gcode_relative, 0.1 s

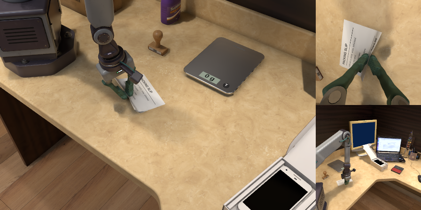R 258 -235 26, 18 6 -98, -91 -38 -19, 1. Camera 269 -914 693, 8 68 -73, 99 -12 -1

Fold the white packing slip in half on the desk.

G91 G1 X-0.4 Y0.0 Z-0.8 A-0.9 B1.5 C0.0 S0.0
